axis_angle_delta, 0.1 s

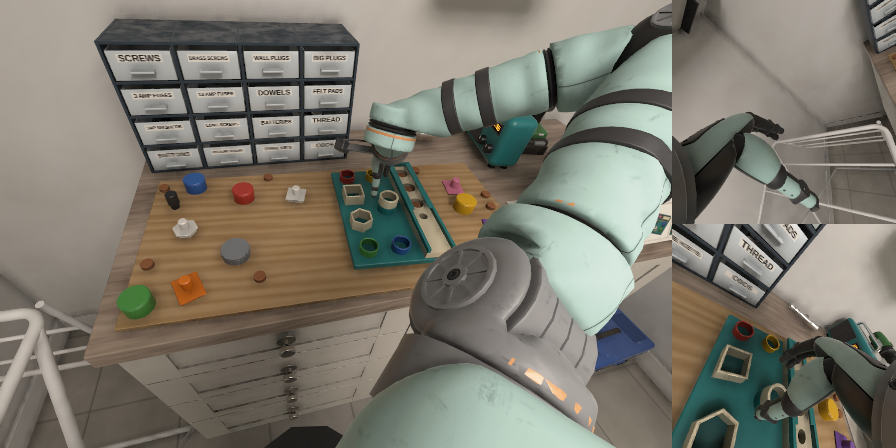R 322 -548 98, 0 0 -100, 34 -94 0, 63, tips 13 1 105, 20 75 105, 5 77 105. L 480 202 369, 0 0 -100, -100 0 0, 81, tips 13 10 103, 18 -89 104, 3 -90 105. Base. Head -52 42. Camera 92 -66 492, 39 -58 -71, -78 -62 7

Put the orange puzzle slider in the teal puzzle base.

right position: 2.5 4.5 -0.1; rotation: 0.01 0.02 -1.00 3.0; gripper: 4.4; thumb: 0.0 1.1 0.0; index: 0.0 -1.1 0.0; middle: 0.0 -1.2 0.0
left position: 0.0 0.0 0.0
base: 0.0 0.0 0.0
head: 0.1 0.0
